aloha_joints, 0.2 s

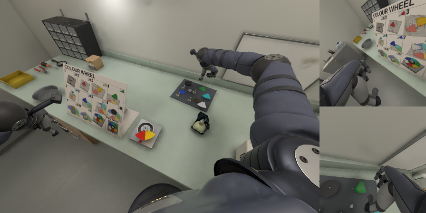R joints 90 54 -110 59 63 -75 97, 600 -586 106, -2 2 -100, 11 -99 -2, 30, tips 16 16 107, 16 78 108, 6 44 74, -10 40 66, -21 39 59. L joints 53 53 -49 122 39 -99 69, 519 259 179, 0 0 -100, -94 -34 0, 30, tips 16 -16 107, 16 -78 107, 6 -43 74, -10 -40 66, -21 -39 60. Torso joints 695. Head -24 50. Camera 120 -32 602, 59 -26 -77, -41 -91 0
[0.920, 0.921, -0.853, 2.125, 0.687, -1.722, 1.212, 0.31, 0.016, -0.016, 0.107, 0.016, -0.078, 0.107, 0.006, -0.043, 0.074, -0.010, -0.040, 0.066, -0.021, -0.039, 0.060, 1.575, 0.946, -1.922, 1.024, 1.105, -1.312, 1.690, 0.31, 0.016, 0.016, 0.107, 0.016, 0.078, 0.108, 0.006, 0.044, 0.074, -0.010, 0.040, 0.066, -0.021, 0.039, 0.059, 0.695, -0.420, 0.872]

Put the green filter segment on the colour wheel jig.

[0.919, 0.922, -0.853, 2.126, 0.688, -1.722, 1.212, 0.32, 0.016, -0.016, 0.107, 0.015, -0.078, 0.107, 0.006, -0.044, 0.074, -0.010, -0.040, 0.066, -0.021, -0.039, 0.059, 1.473, 0.877, -1.908, 0.874, 1.109, -1.233, 1.709, 0.31, 0.016, 0.016, 0.107, 0.016, 0.078, 0.108, 0.006, 0.044, 0.073, -0.010, 0.041, 0.065, -0.022, 0.039, 0.059, 0.695, -0.419, 0.872]
